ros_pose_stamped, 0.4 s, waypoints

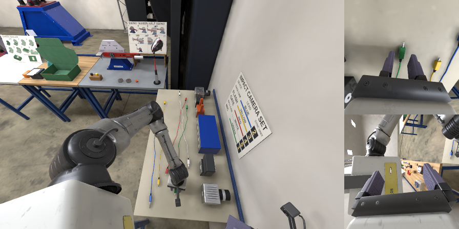R 306 -10 1274, -60 78 -19, 34 4 -94, 94. L 251 172 839, -12 -17 -98, -85 53 1, 34. Base. Head 69 52. Camera 187 70 1664, 22 58 -78, 93 -36 0
right_pose: {position: {x: 0.3064, y: -0.0104, z: 1.2745}, orientation: {x: -0.684, y: -0.355, z: 0.113, w: 0.627}}
right_gripper: {position: 0.0940}
left_pose: {position: {x: 0.2514, y: 0.1724, z: 0.8394}, orientation: {x: 0.480, y: -0.871, z: 0.048, w: 0.094}}
left_gripper: {position: 0.0341}
base: {forward: 0.0000, left: 0.0000, turn_left: 0.000}
head: {pan: 1.200, tilt: 0.901}

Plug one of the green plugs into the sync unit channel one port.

right_pose: {position: {x: 0.3065, y: -0.0103, z: 1.2748}, orientation: {x: -0.684, y: -0.355, z: 0.113, w: 0.627}}
left_pose: {position: {x: 0.2514, y: 0.1733, z: 0.8170}, orientation: {x: 0.481, y: -0.870, z: 0.048, w: 0.094}}
head: {pan: 1.198, tilt: 0.901}
